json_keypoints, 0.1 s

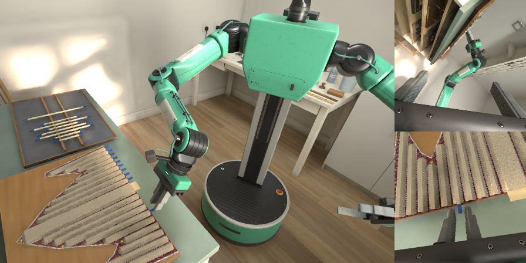R 786 -156 72, 44 -24 -86, -47 -88 0, 16. L 566 337 127, 26 -96 -8, 57 8 82, 110. Base. Camera 1128 102 628, -75 -33 -57, -46 89 8
{"right": {"points": [732.9, -127.4, 176.1, 794.5, -140.3, 72.4, 777.5, -171.9, 72.4]}, "left": {"points": [535.2, 452.5, 136.4, 602.7, 342.2, 180.0, 529.1, 331.7, 73.3]}, "base": [0.0, 0.0, 0.000]}

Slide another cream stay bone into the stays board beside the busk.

{"right": {"points": [713.1, -162.1, 188.0, 774.6, -175.1, 84.2, 757.5, -206.7, 84.2]}, "left": {"points": [534.9, 452.4, 136.7, 602.4, 342.1, 180.1, 528.8, 331.7, 73.4]}}
